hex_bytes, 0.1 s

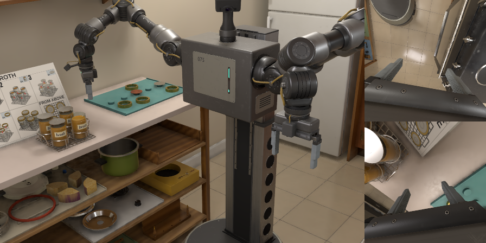R -457 668 1923, -1 100 0, -30 0 95, 80. L 287 573 1069, 0 100 0, 70 0 -71, 110. Base. Camera 801, -1 39 92, 100 4 0

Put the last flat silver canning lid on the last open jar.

71D8C581A800800800457800800800800800800000800800800
